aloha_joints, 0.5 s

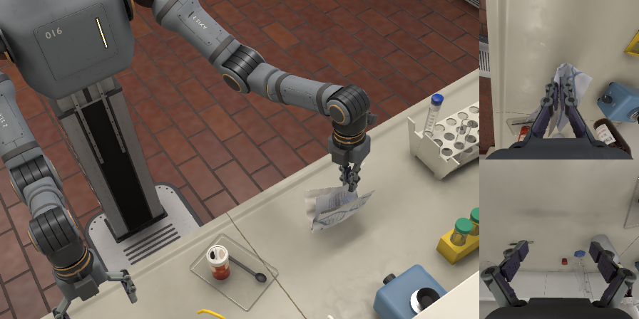R joints 44 0 82 0 -111 0, 642 -217 1066, 27 0 -96, 0 100 0, 106. L joints 48 20 62 15 -104 -79, 639 377 1012, 13 0 -99, 93 35 13, 2. Torso joints 789. Camera 1173 -160 2029, -56 28 -78, 53 84 -8
[0.845, 0.342, 1.089, 0.262, -1.817, -1.380, 0.01, 0.773, 0.000, 1.439, -0.004, -1.932, -0.002, 1.00, 0.789]

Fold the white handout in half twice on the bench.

[0.843, 0.361, 1.085, 0.277, -1.804, -1.790, 0.00, 0.773, 0.000, 1.439, -0.004, -1.932, -0.002, 1.00, 0.789]
